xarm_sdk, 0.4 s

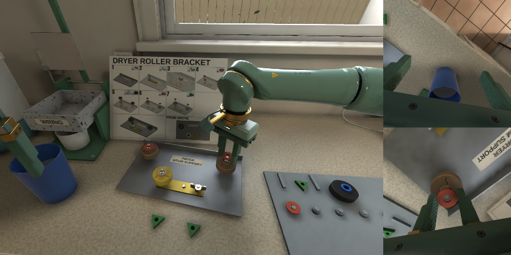R 480 -233 978, 0 0 -100, 88 48 0, 31. L 417 201 1125, 0 0 -100, 0 100 0, 110. Base. Head -18 36. Camera 173 -27 1331, 77 -25 -59, -31 -95 0
right.set_servo_cartesian([479.5, -233.4, 978.1, 180.0, 0.2, 118.6])
right.set_gripper_position(240)
left.set_servo_cartesian([416.7, 201.4, 1125.2, -180.0, 0.0, -179.9])
left.set_gripper_position(850)
base.move(0.0, 0.0, 0.0)
head.move(-18.1, 36.1)

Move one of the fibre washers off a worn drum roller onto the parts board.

right.set_servo_cartesian([480.6, -232.1, 986.5, 180.0, 0.2, 118.6])
right.set_gripper_position(162)
left.set_servo_cartesian([416.7, 201.5, 1125.2, -180.0, 0.0, -179.9])
base.move(0.0, 0.1, 0.0)
